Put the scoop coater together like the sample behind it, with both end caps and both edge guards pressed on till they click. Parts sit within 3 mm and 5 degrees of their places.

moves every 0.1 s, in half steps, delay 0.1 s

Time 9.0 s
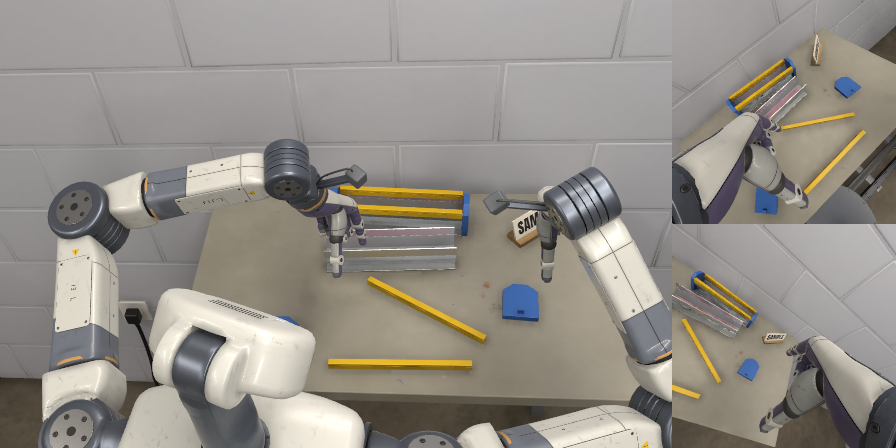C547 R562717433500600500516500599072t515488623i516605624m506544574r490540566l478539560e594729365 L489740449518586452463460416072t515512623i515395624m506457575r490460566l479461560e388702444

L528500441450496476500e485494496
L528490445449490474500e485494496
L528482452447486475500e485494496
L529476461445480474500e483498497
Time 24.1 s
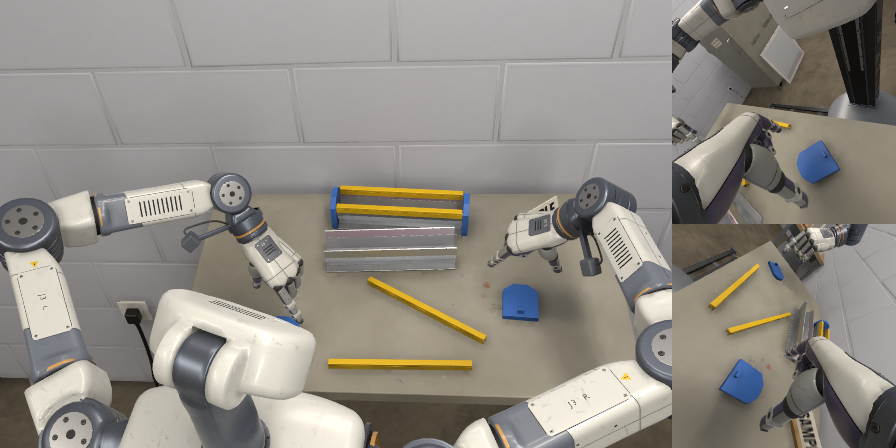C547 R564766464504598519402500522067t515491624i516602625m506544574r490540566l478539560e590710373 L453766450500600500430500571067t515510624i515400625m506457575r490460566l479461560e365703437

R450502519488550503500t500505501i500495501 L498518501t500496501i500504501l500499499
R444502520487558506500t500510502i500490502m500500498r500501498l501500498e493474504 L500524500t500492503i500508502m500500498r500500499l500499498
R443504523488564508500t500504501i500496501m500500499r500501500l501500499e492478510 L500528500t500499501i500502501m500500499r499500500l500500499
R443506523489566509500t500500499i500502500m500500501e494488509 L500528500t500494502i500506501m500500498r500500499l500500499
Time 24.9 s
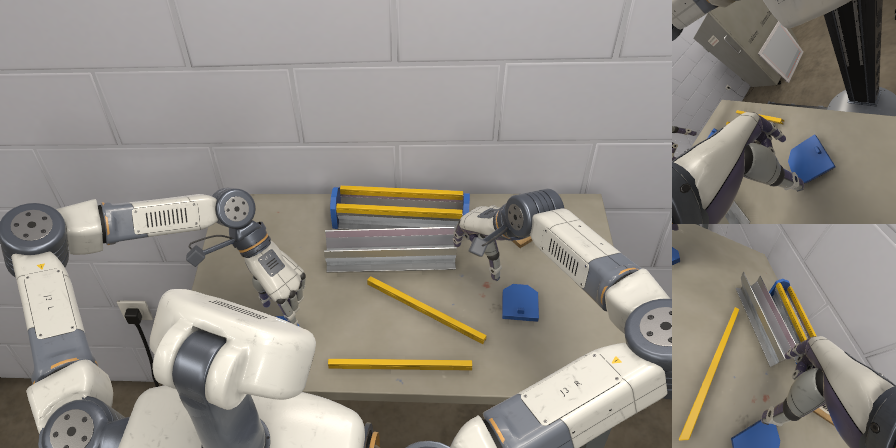C547 R541768472499600499453500588060t515495624i516599626m506544574r490540566l479539560e587704378 L453776450500600500430500571037t515490628i515420628m506457570r490460562l479461556e366708439

R451506520497558514500e484492527 L498516501t500514497i500482498m500500504r500500504l500500504
R461506517496552512500 L500514500t500512498i500488498m500500504r500500504l500501504
R464502512498544511500 L502512499t500514497i500485497m500500505r500500502l500500502
R469502508498536508500 L500510500r500500501l500500501
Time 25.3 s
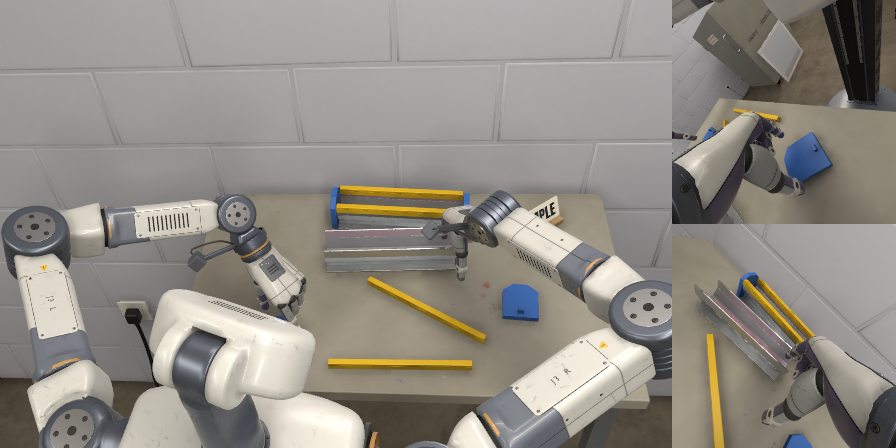C547 R532769475490599499488500599060t515495624i516599626m506544574r490540566l479539560e583701384 L453779450500600500430500571054t515501625i515407626m506457573r490460565l479461559e366710439

R478500507500528507500 L500508500
R486500504501518504500
R492502503499510503500 L499502498
R497502502500506500500
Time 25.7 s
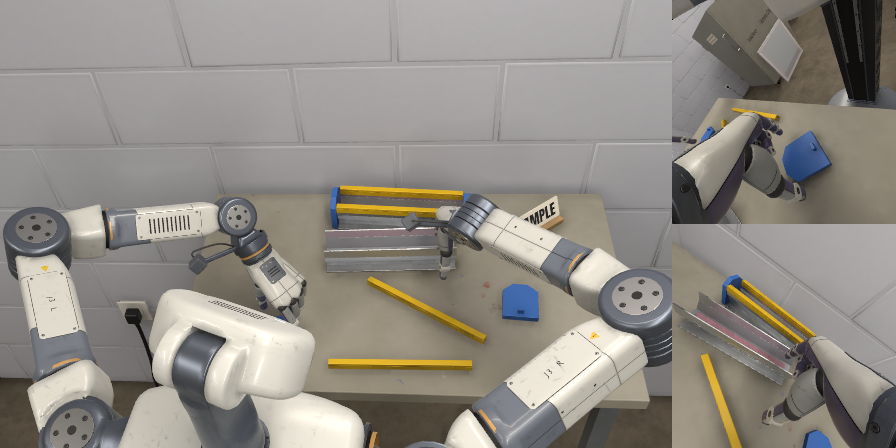C547 R528769477486599500502500600060t515495624i516599626m506544574r490540566l479539560e582700386 L452780450500600500430500571061t515505624i515402625m506457574r490460566l479461559e366710439

hold
R500500500500500500500
hold
hold
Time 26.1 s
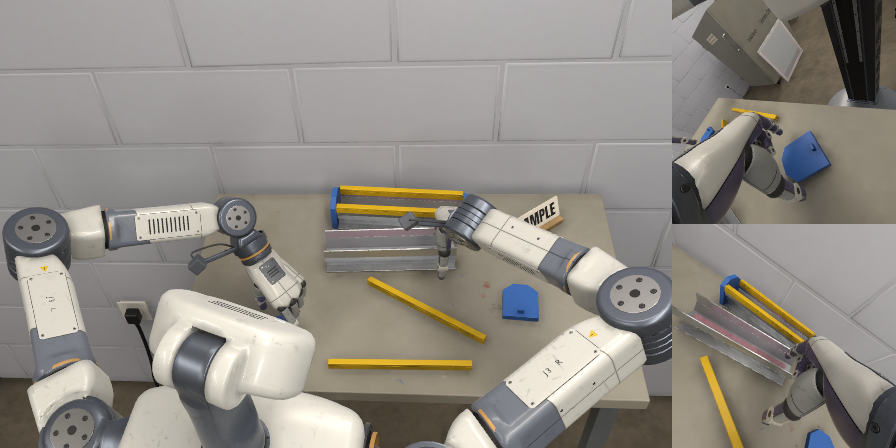C547 R528769477486599500503500600060t515495624i516599626m506544574r490540566l479539560e581700387 L452780450500600500430500571061t515505624i515402625m506457574r490460566l479461559e366710439

R499508498
R499518498
R498532497
R497540492
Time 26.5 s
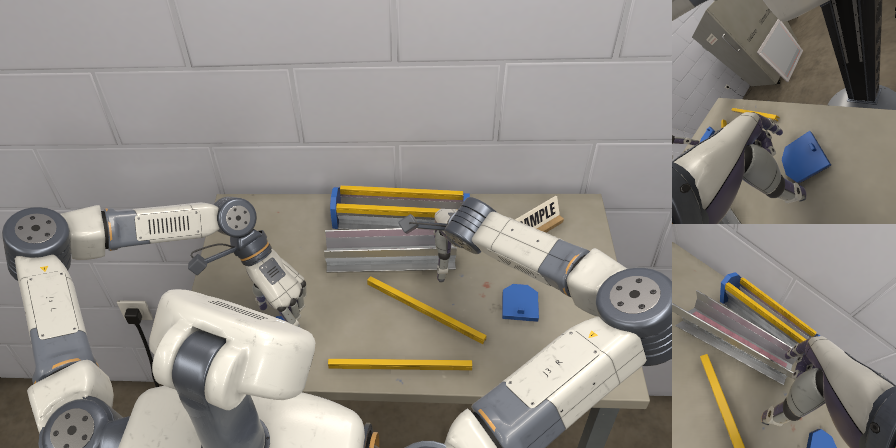C547 R528773476486599500503500600060t515495624i516599626m506544574r490540566l479539560e582701387 L452780449500600500430500571061t515505624i515402625m506457574r490460566l479461559e366710439

R498532479e513528491
R501516468
R502504470 L502500499
R500498478i499498500
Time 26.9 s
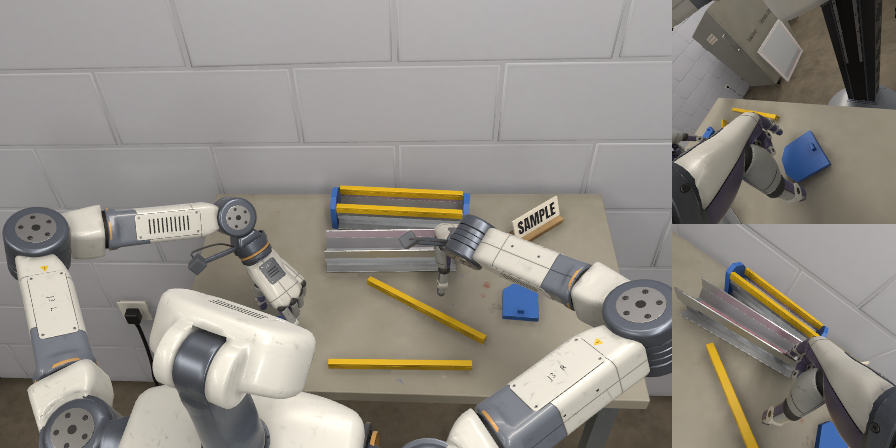C547 R528777471486599501503500600061t515495624i516600626m506544574r490540566l479539560e584705384 L452780449500600500430500571061t515505624i515402625m506457574r490460566l479461559e366710439

R498482494
R501464504500496500500
R518456502499478496500
R537462494501458490500
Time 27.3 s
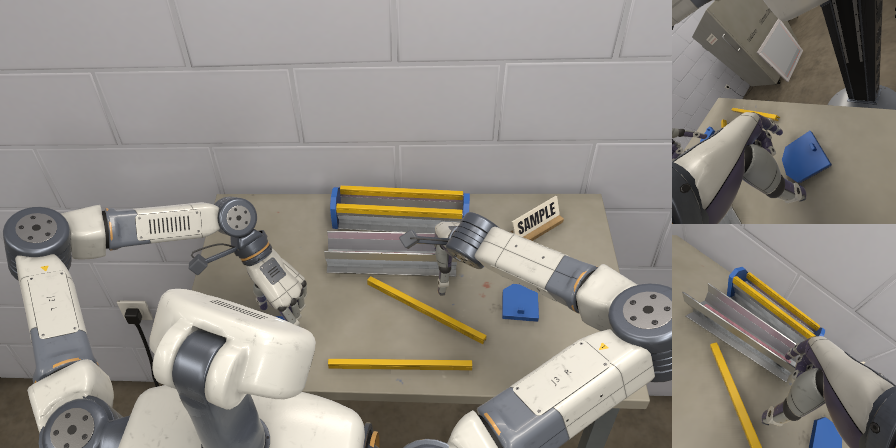C547 R529771471488599500497500600060t515495624i515598626m506544574r490540566l479539560e585704382 L452780450500600500430500571061t515505624i515402625m506457574r490460566l479461559e366710439

R553478489503444486500
R559490487504434485500
R560498486506430484500
R560500486507430486500
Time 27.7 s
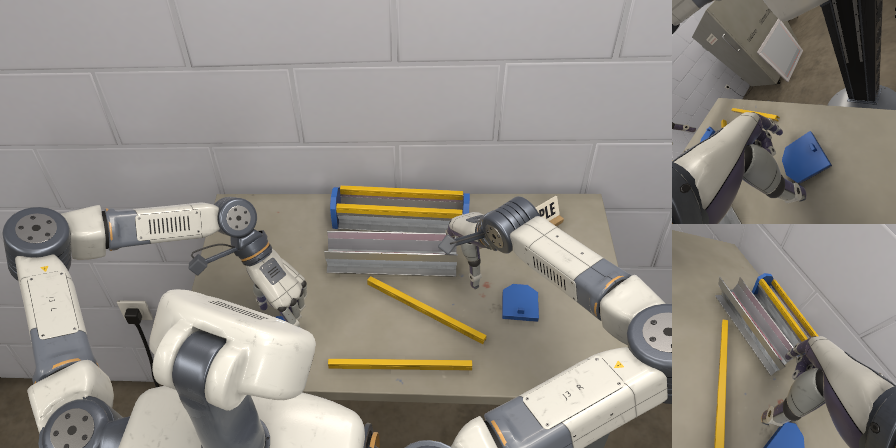C547 R541768468498600499455500589060t515495624i515598626m506544574r490540566l479539560e589708375 L453780449500600500430500571061t515505624i515402625m506457574r490460566l479461559e366710439

R559498485510432486500e511522481
R559498485511432488500
R559506487512432489500
R557518488513436491500
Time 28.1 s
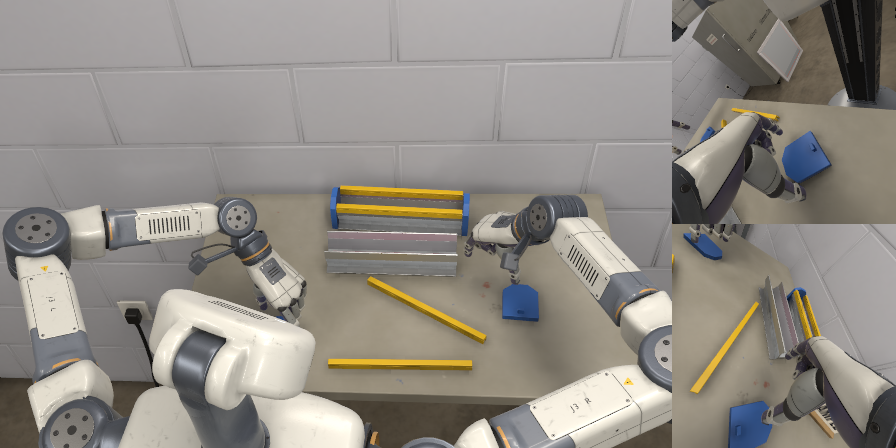C547 R554768465505600508418500558060t515495624i515598626m506544574r490540566l479539560e591713372 L452780449500600500430500571061t515505624i515402625m506457574r490460566l479461559e366710439

R553534489512444492500
R548546490511450495500
R538548492508460497500
R527542497508470497500e496510512
